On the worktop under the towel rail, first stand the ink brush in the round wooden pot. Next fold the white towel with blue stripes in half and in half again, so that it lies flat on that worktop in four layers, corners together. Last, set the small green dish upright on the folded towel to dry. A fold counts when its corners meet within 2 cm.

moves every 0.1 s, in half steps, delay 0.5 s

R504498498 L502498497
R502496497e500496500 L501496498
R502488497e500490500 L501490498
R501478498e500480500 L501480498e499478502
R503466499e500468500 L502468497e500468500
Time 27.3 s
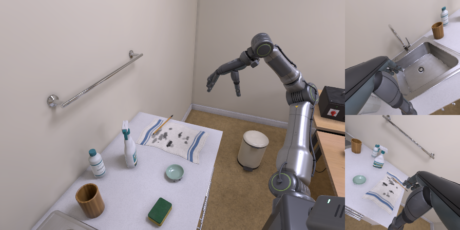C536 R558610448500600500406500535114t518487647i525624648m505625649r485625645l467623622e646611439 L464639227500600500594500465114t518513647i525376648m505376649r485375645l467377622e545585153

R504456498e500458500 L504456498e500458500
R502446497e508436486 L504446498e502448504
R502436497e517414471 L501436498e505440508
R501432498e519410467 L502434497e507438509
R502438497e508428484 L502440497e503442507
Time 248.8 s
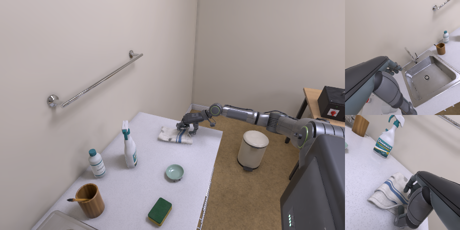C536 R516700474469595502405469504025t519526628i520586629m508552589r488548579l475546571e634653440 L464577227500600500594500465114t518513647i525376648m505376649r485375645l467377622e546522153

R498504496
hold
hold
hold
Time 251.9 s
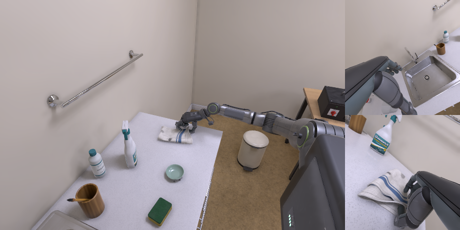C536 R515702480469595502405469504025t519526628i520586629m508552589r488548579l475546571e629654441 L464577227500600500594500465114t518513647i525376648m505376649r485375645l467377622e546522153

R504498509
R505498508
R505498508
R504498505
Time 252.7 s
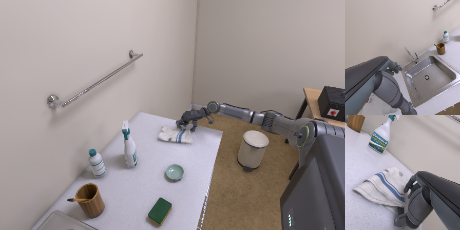C536 R515702484469595501405469504025t519526628i520586629m508552589r488548579l475546571e628653441 L464577227500600500594500465114t518513647i525376648m505376649r485375645l467377622e546522153

R501498498
hold
R502498501
R504498505
R507498509
R508498510
R508498510
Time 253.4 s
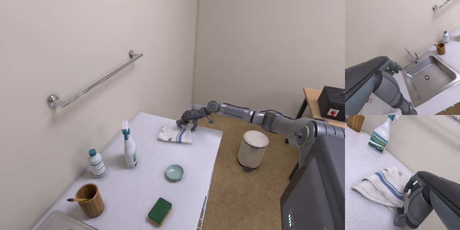C536 R516702485469595502405469504025t519526628i520586629m508552589r488548579l475546571e628653441 L464577227500600500594500465114t518513647i525376648m505376649r485375645l467377622e546522153

R510498511
R511498513
R513496513
R515496514
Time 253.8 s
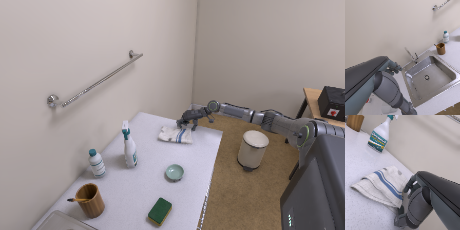C536 R516702486469595501405469505025t519526628i520586629m508552589r488548579l475546571e628652442 L464577227500600500594500465114t518513647i525376648m505376649r485375645l467377622e546522153

R520494514
R525492513
R526488511
R525486508
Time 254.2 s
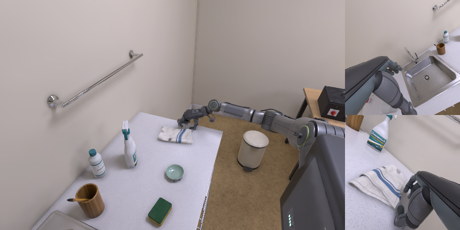C536 R518702489469595502405469504025t519526628i520586629m508552589r488548579l475546571e628652442 L464577227500600500594500465114t518513647i525376648m505376649r485375645l467377622e546522153

R520486505
R515490502
hold
hold
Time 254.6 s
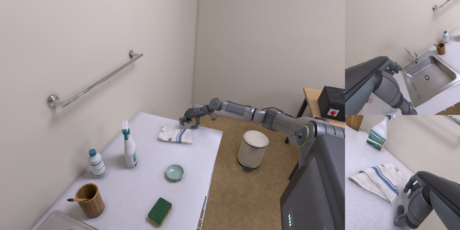C536 R521702491469595502405469504025t519526628i520586629m508552589r488548579l475546571e629650443 L464577227500600500594500465114t518513647i525376648m505376649r485375645l467377622e546522153

hold
R500494504504496500500
R497488512508494502500
R493478524516488505500
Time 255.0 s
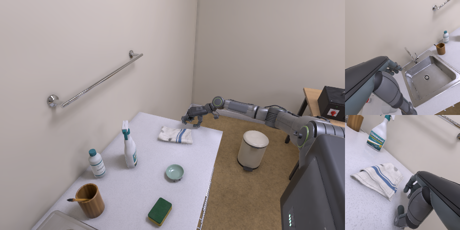C536 R524700493469595502405469504025t519526628i520586629m508552589r488548579l475546571e632647444 L464577227500600500594500465114t518513647i525376648m505376649r485375645l467377622e546522153

R491470534522484506500
R484468542530480508500
R477468547535478512500
R468474546539476516500
R462480545542474520500
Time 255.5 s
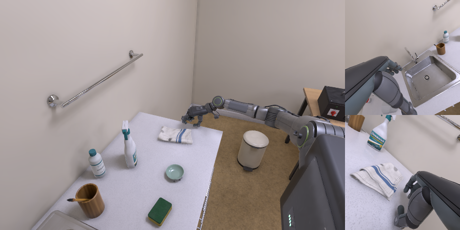C536 R524700493469595502405469503025t519526628i520586629m508552589r488548579l475546571e631647444 L464577227500600500594500465114t518513647i525376648m505376649r485375645l467377622e546522153

R458488540543476521500
R460492536539478521500
R467494527532484517500
R478494517522488513500
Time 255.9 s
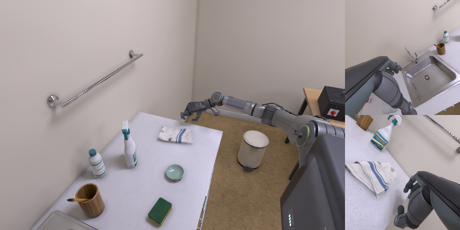C536 R521695501463592514407465486025t519526628i520586629m508552589r488548579l475546571e627645446 L464577227500600500594500465114t518513647i525376648m505376649r485375645l467377622e546522153

R489494507
hold
hold
hold
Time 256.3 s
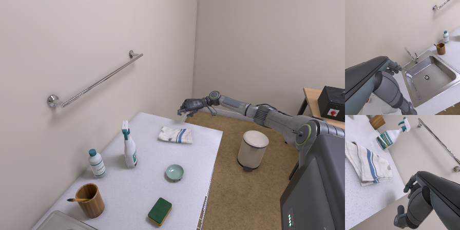C536 R513692510449581529416460464025t519526628i520586629m508552589r488548579l475546571e617647446 L464577227500600500594500465114t518513647i525376648m505376649r485375645l467377622e546522153

hold
R508498491498504496500
R517498480491508495500
R529496464485514491500
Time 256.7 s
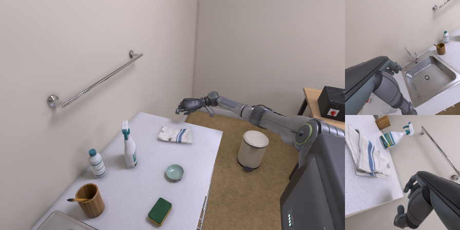C536 R510691513443575533420459455025t519526628i520586629m508552589r488548579l475546571e612648446 L464577227500600500594500465114t518513647i525376648m505376649r485375645l467377622e546523152

R540496449478520487500
R546494439474522485500
R548496435471524485500
R545500436469526486500
R539506439466528487500
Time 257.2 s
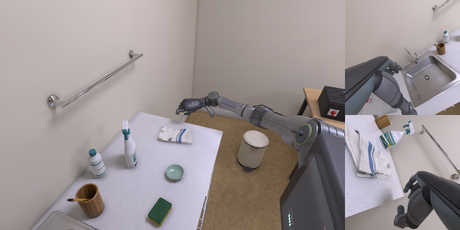C536 R511692512445577533419460458025t519526628i520586629m508552589r488548579l475546571e615648446 L463577227500600500594500465114t518513647i525376648m505376649r485375645l467377622e546522153

R529512443464530490500
R519520444462532494500
R512526449464532495500
R506528455467528497500
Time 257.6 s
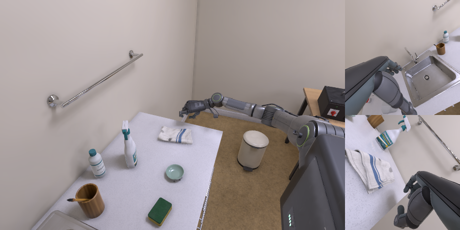C536 R519692502456585528411462474025t519526628i520586629m508552589r488548579l475546571e630645445 L464577227500600500594500465114t518513647i525376648m505376649r485375645l467377622e546522152

R498526464478520498500
R493522473487512499500
R491516480
R494510487
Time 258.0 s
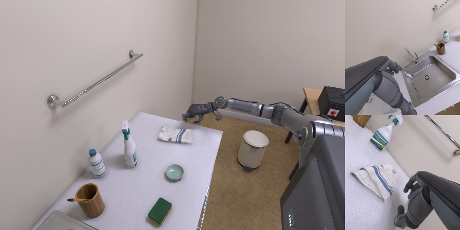C536 R525694492466593516406466499025t519526628i520586629m508552589r488548579l475546571e639643444 L464577227500600500594500465114t518513647i525376648m505376649r485375645l467377622e546522153

R498506492
R500500496
hold
hold
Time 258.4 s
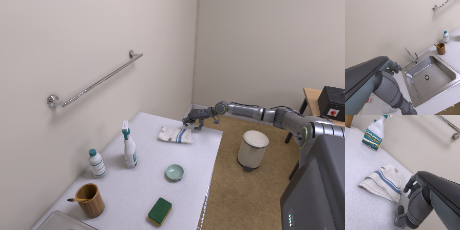C536 R525700485469595506406469517025t519526628i520586629m508552589r488548579l475546571e640647441 L464577227500600500594500465114t518513647i525376648m505376649r485375645l467377622e546522153

R498498499
R494498499
R489498498
R487498499
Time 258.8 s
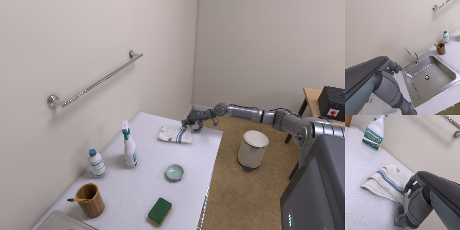C536 R524701483470595505407469518025t519526628i520586629m508552589r488548579l475546571e640649440 L464577227500600500594500465114t518513647i525376648m505376649r485375645l467377622e546522153

R488498500
R490500501
R491498499
R491498499
R493496500
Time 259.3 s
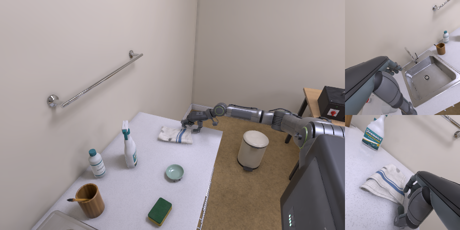C536 R523701483470595505406469518025t519526628i520586629m508552589r488548579l475546571e639649440 L464577227500600500594500465114t518513647i525376648m505376649r485375645l467377622e546522153

R493498500
R496498500
R494498499
R494498499
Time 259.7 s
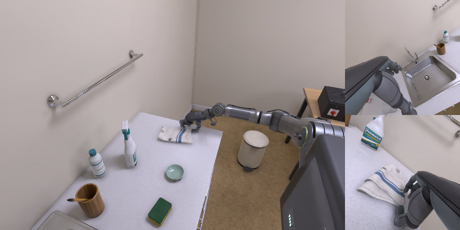C536 R521702484470595505406469518025t519526628i520586629m508552589r488548579l475546571e636651440 L464577227500600500594500465114t518513647i525376648m505376649r485375645l467377622e546522153

R493498500
R496498500
R496498500
hold
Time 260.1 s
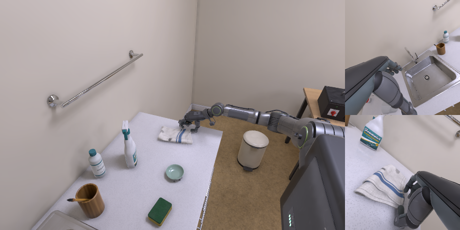C536 R519702484470595505406469518025t519526628i520586629m508552589r488548579l475546571e635652440 L464577227500600500594500465114t518513647i525376648m505376649r485375645l467377622e546522153

hold
hold
R504496498
R507496497
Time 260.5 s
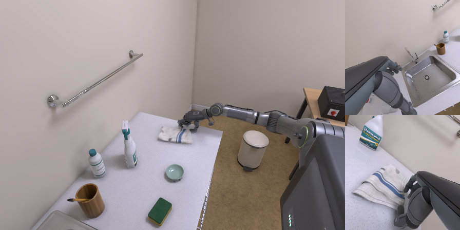C536 R518702484470595505406469518025t519526628i520586629m508552589r488548579l475546571e633652440 L464577227500600500594500465114t518513647i525376648m505376649r485375645l467377622e546522153

R512496496
R515498495
R516498496
R518498497
R521494501503498499500
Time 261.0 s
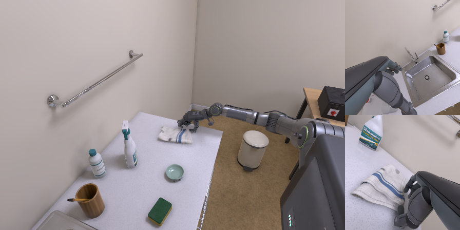C536 R518702484470595505406469518025t519526628i520586629m508552589r488548579l475546571e633653440 L464577227500600500594500465114t518513647i525376648m505376649r485375645l467377622e546522153

R525490508505496499500
R529484517507494500500
R532482524507494500500
R531482523507494500500
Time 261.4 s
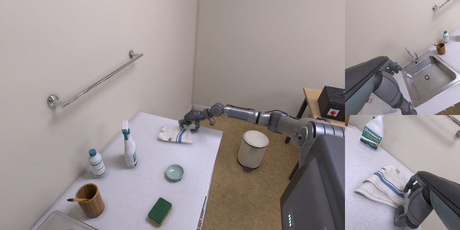C536 R520702484470595506407469518025t519526628i520586629m508552589r488548579l475546571e635652440 L464577227500600500594500465114t518513647i525376648m505376649r485375645l467377622e546522153

R525484520507496500500
R517490510
hold
R503498499
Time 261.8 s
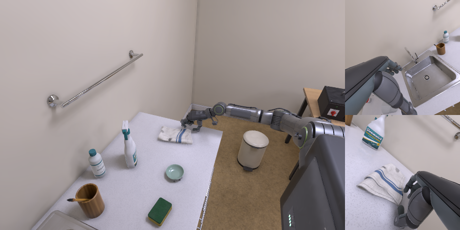C536 R524701485470595507406469515025t519526628i520586629m508552589r488548579l475546571e638649441 L464577227500600500594500465114t518513647i525376648m505376649r485375645l467377622e546522153

hold
hold
R502486497496502495500
R501472494492504490500
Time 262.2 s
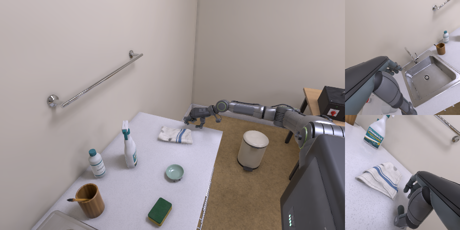C536 R528698489470595510406469511025t519526628i520586629m508552589r488548579l475546571e641644443 L464577227500600500594500465114t518513647i525376648m505376649r485375645l467377622e546522153

R500446488487512483500
R497430482483518478500
R490416473480526474500
R484410467479532473500
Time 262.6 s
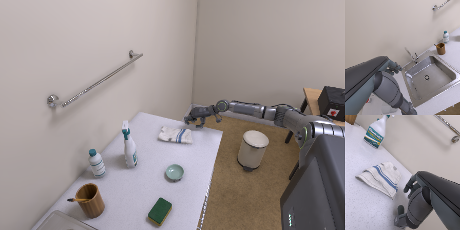C536 R528699490470595510406469511025t519526628i520586629m508552589r488548579l475546571e641644443 L464577227500600500594500465114t518513647i525376648m505376649r485375645l467377622e546522153

R484416465480534474500
R485430470485530479500
R490450478489522484500
R494472487493512491500
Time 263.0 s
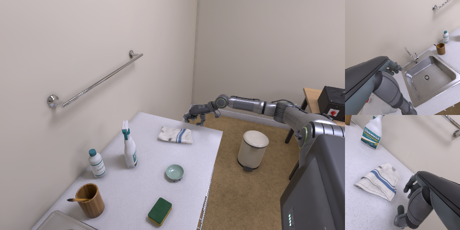C536 R529692488479598505404478519025t519526628i520586629m508552589r488548579l475546571e641638446 L464577227500600500594500465114t518513647i525376648m505376649r485375645l467377622e546522153

R500488493
hold
hold
hold
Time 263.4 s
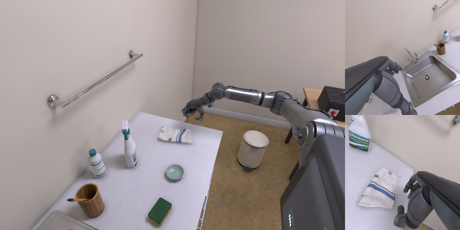C536 R526678482494600496408496538025t519526628i520586629m508552589r488548579l475546571e635629450 L463577227500600500594500465114t518513647i525376648m505376649r485375645l467377622e546522153

Rt500499501i499501502
Rt501495509i498508511
Rt501482518i497522518
Rt500471518i499528516
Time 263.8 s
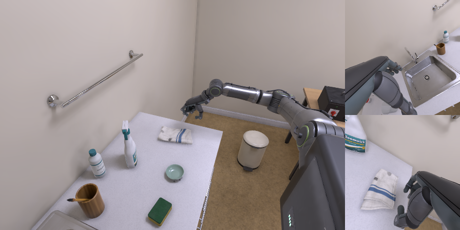C536 R526675481497600494410500543025t519526628i520586629m508552589r488548579l475546571e633628451 L464577227500600500594500465114t518513647i525376648m505376649r485375645l467377622e546522153

Rt501468509i501527506
Rt499479501
Rt498491499i501507499
Rt498497500
Rt499499500
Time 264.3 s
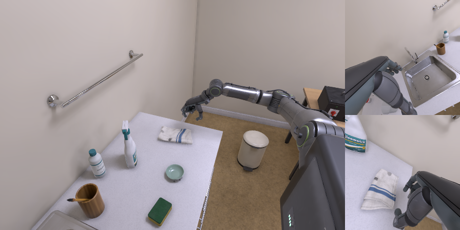C536 R526675481497600494410500543045t520514642i517603645m508552589r488548579l475546571e633628451 L464577227500600500594500465114t518513647i525376648m505376649r485375645l467377622e546522153

hold
R499500490500498500500
R493506477500496500500
R484514453499492497500
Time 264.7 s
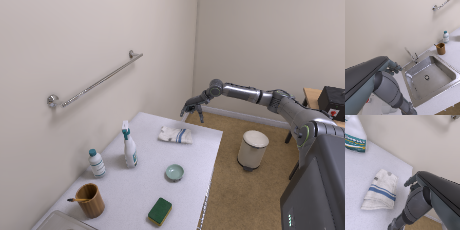C536 R526675481497600494410500543083t518488647i518624648m508552589r488548579l475546571e633628451 L464577227500600500594500465114t518513647i525376648m505376649r485375645l467377622e546522153

R475524429498486496500
R462530403499480495500
R453532379499476495500
R446528363499474495500
R446522356500474496500
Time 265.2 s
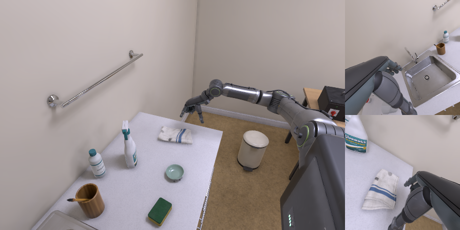C536 R525675480497600493409500542083t518487647i518624648m508552589r488548579l475546571e633629451 L464577227500600500594500465114t518513647i525376648m505376649r485375645l467377622e546522153

R445510353502474497500
R448500353503474499500
R451490352504474500500
R454482351503476502500
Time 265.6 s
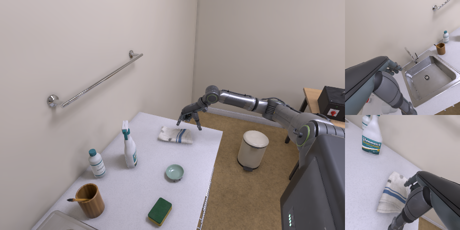C536 R520681465501600493406503533083t518487647i518624648m508552589r488548579l475546571e627641448 L464577227500600500594500465114t518513647i525376648m505376649r485375645l467377622e546522153

R459476354505478503500
R465472363505480503500
R472482383504482505500
R479500406504486505500
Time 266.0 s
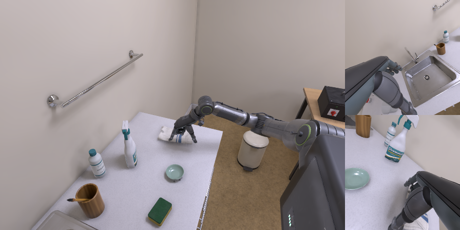C536 R510684439504600494402505518083t518487647i518624648m508552589r488548579l475546571e613659439 L463577227500600500594500465114t518513647i525376648m505376649r485375645l467377622e546522153

R489522437
R495538465
R499542486500498500500
R502538497
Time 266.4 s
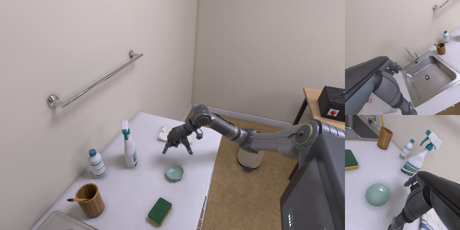C536 R503681414503600498400503504083t518487647i518624648m508552589r488548579l475546571e596674425 L463577227500600500594500465114t518513647i525376648m505376649r485375645l467377622e546522153

R503524499
hold
hold
hold
